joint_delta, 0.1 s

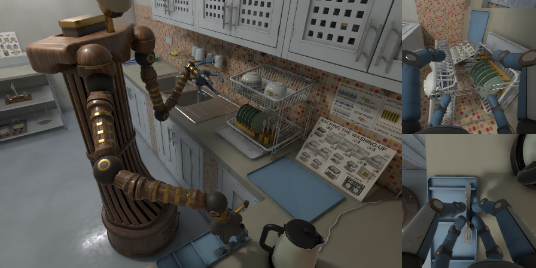R joints 65 65 -84 68 79 -71 88, 774 -540 60, 23 24 -94, 6 -97 -24, 24, tips 0 -22 179, 22 0 179, 0 22 179, -22 0 179. L joints 62 5 -3 135 81 -106 10, 498 409 323, 78 -55 -32, -61 -52 -59, 130, tips 0 75 179, 74 0 179, 0 -75 179, -74 0 179. Torso joints 407. Base. Camera 799 -1179 980, -20 82 -54, 97 24 0

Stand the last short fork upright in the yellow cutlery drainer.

R497489499493491508501501t500499500i500500499m500500500r500500500 L500500500500500500500501t500500500i501500500m500500500r499500500 B500500500
